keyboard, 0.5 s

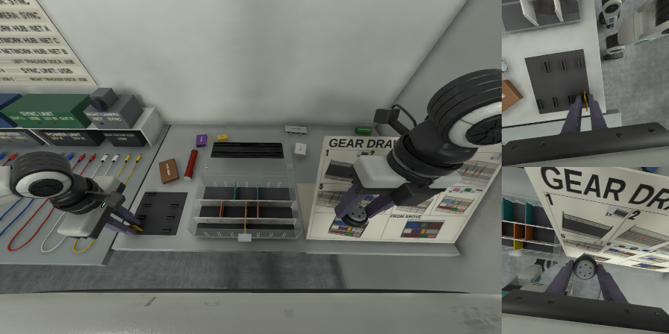R 234 358 154, 0 100 0, 100 0 0, 56. L -341 484 160, 0 100 0, -1 0 -100, 17. Base. Head 0 52. Camera 515, 0 79 62, 100 0 0

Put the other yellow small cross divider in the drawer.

R> x7 L> x17
